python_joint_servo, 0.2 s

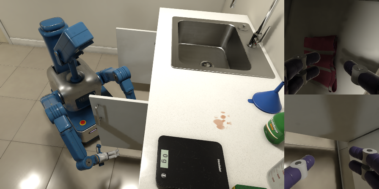R joints 130 1 78 55 -70 -85, 597 -52 326, -7 78 -62, 60 53 60, 50, tips 0 -34 146, 12 33 146, -12 33 147. L joints 136 -2 109 -109 -33 165, 618 338 248, 53 52 -67, -25 -66 -71, 35, tips 0 27 146, 12 -25 147, -12 -26 146. Torso joints 12. Camera 1103 -272 1526, -50 43 -75, 62 78 4
right.servo_j([2.265, 0.024, 1.368, 0.963, -1.224, -1.492])
right.gripper.move(0.050)
right.move_thumb(0.000, -0.034, 0.146)
right.move_index(0.012, 0.033, 0.146)
right.move_middle(-0.012, 0.033, 0.147)
left.servo_j([2.368, -0.034, 1.904, -1.899, -0.578, 2.877])
left.gripper.move(0.035)
left.move_thumb(0.000, 0.027, 0.146)
left.move_index(0.012, -0.025, 0.147)
left.move_middle(-0.012, -0.026, 0.146)
torso.move(0.012)

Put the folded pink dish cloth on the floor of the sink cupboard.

right.servo_j([2.265, 0.024, 1.369, 0.963, -1.223, -1.492])
left.servo_j([2.465, -0.047, 2.027, -1.966, -0.494, 2.830])
left.move_thumb(0.000, 0.027, 0.145)
left.move_index(0.012, -0.026, 0.147)
